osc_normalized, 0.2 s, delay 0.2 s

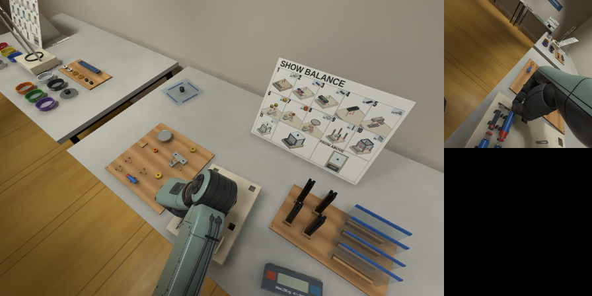R 369 331 64, 1 0 -100, -39 92 0, 0, tips 19 49 148, 22 63 150, 8 54 76, -14 52 68. Base. Camera 347 68 661, 34 50 -79, 80 -60 -3

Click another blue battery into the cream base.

[-0.001, 0.003, 0.021, 0.000, 0.000, 0.000, 1.00, 0.000, 0.000, 0.000, 0.000, 0.000, 0.000, 0.000, 0.000, 0.000, 0.000, 0.000, 0.000, 0.000, 0.000, 0.000]
